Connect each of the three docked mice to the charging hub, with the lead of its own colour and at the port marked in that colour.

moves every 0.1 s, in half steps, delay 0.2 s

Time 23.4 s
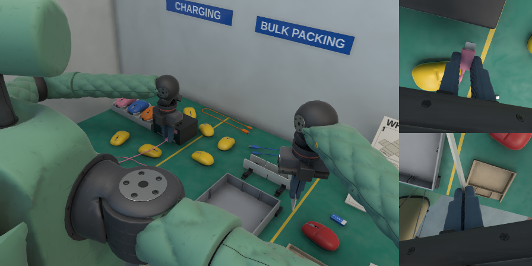C533 R564642395499600500599501485001e594602273 L477676500501600500578499437015e352633519

L500506513499498502500
L501506515
L501506515502500501500
L500506513
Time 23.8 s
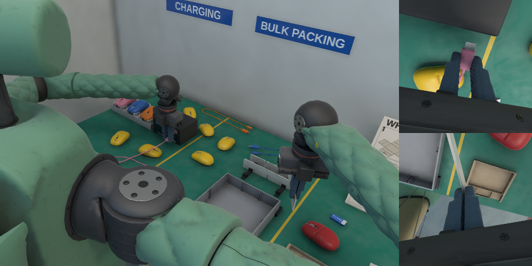C533 R564642395499600500599501485001e594602273 L477677503500600500579499438015e353634519

L499502508
hold
hold
L498498499
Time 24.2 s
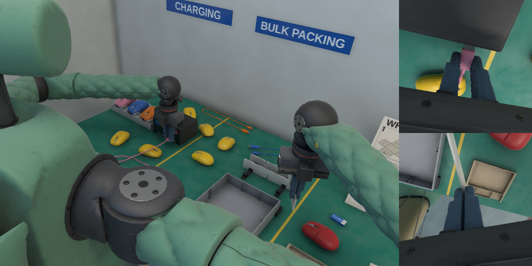C533 R564642395499600500599501485001e594602273 L478679505500600500578500438015e353634519

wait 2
L498498499
L500498500
L499500502
L499500502
hold
L500498500
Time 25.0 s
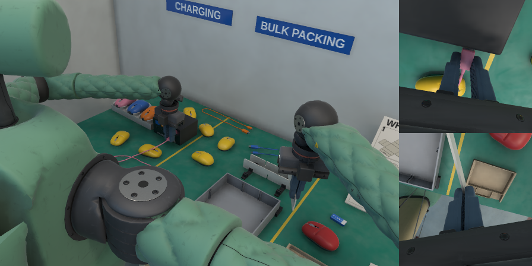C533 R564642395499600500599501485001e594602273 L478679506500600500578500438015e353634519

hold
L499496502
hold
L499496502
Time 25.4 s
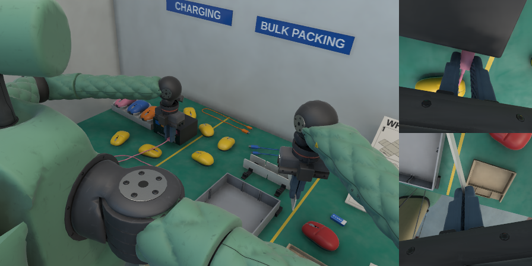C533 R564642395499600500599501485001e594602273 L478679506500600500578500438015e353634519

hold
L500498500
L500498500
hold
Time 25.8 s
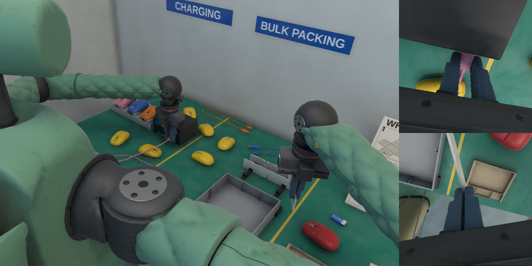C533 R564642395499600500599501485001e594602273 L479679507500600500578500438015e353634519

L499496502
L498496499
hold
L497496497
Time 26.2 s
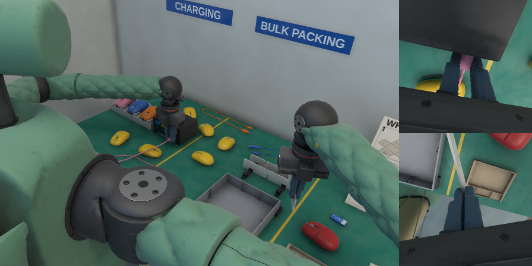C533 R564642395499600500599501485001e594602273 L479679507500600500578500438015e354634519

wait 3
L498496499500500500500
L496494499
hold
hold
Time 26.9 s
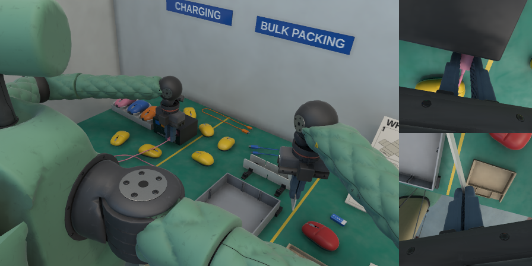C533 R564642395499600500599501485001e594602273 L479679507500600500578500438015e353634519

hold
L497498501
hold
L499496502
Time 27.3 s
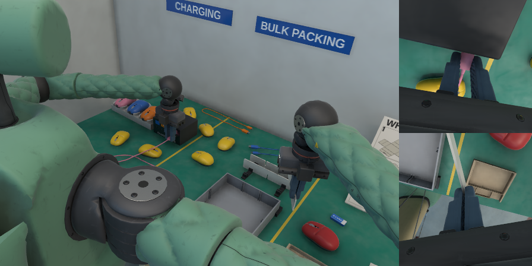C533 R564642395499600500599501485001e594602273 L479679507500600500578500438015e353634519

hold
hold
L500496500
L499496502
